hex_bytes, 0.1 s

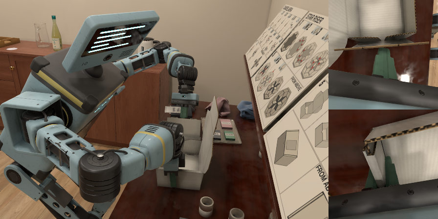R 57 644 742, 10 99 -1, 11 -1 99, 9. L 102 529 996, -6 88 -47, -92 14 37, 0. Base. Camera 669, 2 43 90, 100 -4 0

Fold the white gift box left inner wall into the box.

800800800800800800FFF8377E98177EC7D88B7FEF800800800
